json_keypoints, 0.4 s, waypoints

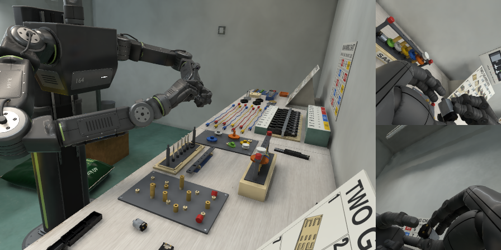R 523 22 222, 32 91 -28, 34 17 93, 13, tips 13 25 104, 20 51 106, 6 50 105, -9 35 50, -18 34 46. L 523 45 216, 1 -99 13, -94 4 34, 35, tips 13 -16 105, 20 -63 105, 5 -64 105, -8 -34 55, -18 -33 50. Base. Camera 829 -677 377, -39 86 -33, 90 43 6
{"right": {"points": [485.6, -86.5, 255.1, 517.8, 19.6, 206.3, 529.1, 25.2, 237.2], "thumb": [13.2, 24.7, 104.4], "index": [19.9, 51.1, 106.1], "middle": [5.5, 50.3, 104.6], "ring": [-8.7, 35.2, 50.2], "little": [-18.5, 34.3, 45.6]}, "left": {"points": [522.4, 164.4, 201.2, 497.4, 46.3, 225.9, 549.1, 44.3, 207.0], "thumb": [12.5, -15.9, 104.5], "index": [19.8, -63.3, 105.1], "middle": [5.0, -63.9, 104.8], "ring": [-7.8, -34.0, 55.4], "little": [-17.9, -32.6, 50.0]}, "base": [0.0, 0.0, 0.000]}

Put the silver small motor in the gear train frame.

{"right": {"points": [485.5, -86.4, 255.3, 519.9, 20.8, 212.5, 526.7, 24.1, 231.2], "thumb": [14.3, 30.4, 103.2], "index": [19.7, 45.7, 104.0], "middle": [5.5, 50.3, 105.0], "little": [-18.2, 34.3, 45.7]}, "left": {"points": [521.7, 160.2, 203.1, 497.2, 41.8, 226.4, 548.9, 40.2, 207.4], "thumb": [12.5, -16.4, 104.5], "index": [19.9, -62.2, 105.1], "middle": [5.0, -62.8, 104.8], "ring": [-8.8, -34.0, 55.3], "little": [-17.4, -32.6, 50.3]}}
